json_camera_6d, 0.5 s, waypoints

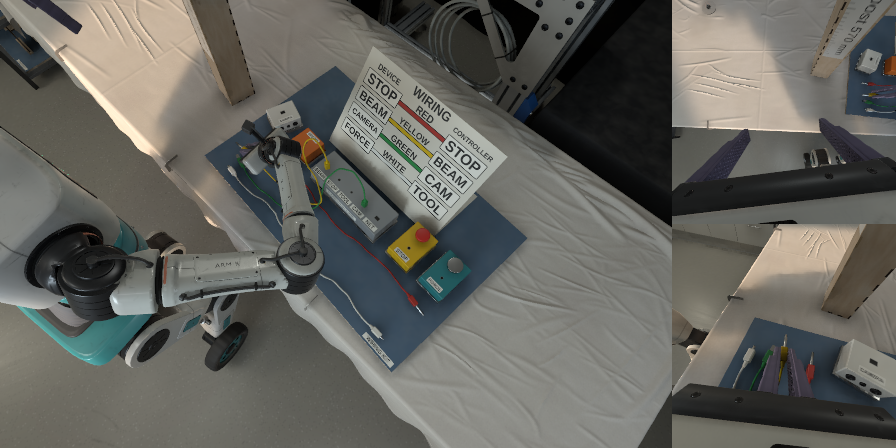R -254 -211 1066, -53 -17 83, 65 -71 27, 13. L -635 -473 835, 16 11 98, 83 53 -20, 128. Base. Camera 976, 0 -36 -93
{"right": {"position": [-0.254, -0.211, 1.066], "rotation": [-0.541, -0.682, -0.492, 0.651, -0.710, 0.268], "gripper": 0.013}, "left": {"position": [-0.635, -0.473, 0.835], "rotation": [0.537, -0.843, 0.008, 0.827, 0.525, -0.200], "gripper": 0.128}, "base": [0.000, 0.000, 0.000]}

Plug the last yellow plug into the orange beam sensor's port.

{"right": {"position": [-0.227, -0.258, 0.957], "rotation": [-0.853, -0.520, -0.035, 0.485, -0.817, 0.313], "gripper": 0.000}, "left": {"position": [-0.635, -0.473, 0.835], "rotation": [0.537, -0.843, 0.008, 0.827, 0.525, -0.199], "gripper": 0.128}, "base": [0.000, 0.000, 0.000]}
